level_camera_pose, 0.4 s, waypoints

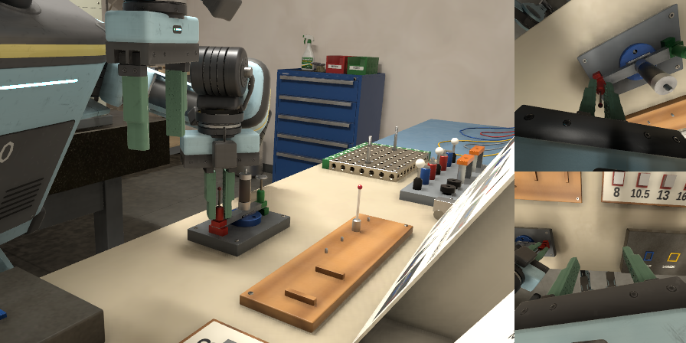R -104 98 513, 0 100 0, -31 0 -95, 70. L -50 251 695, 1 100 0, 96 -1 27, 13. Camera 310, 1 26 96, 100 -4 0
R474525378500600500469500405070 L488563424501600500596499527013

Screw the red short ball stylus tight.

L488563424501600500600499497010
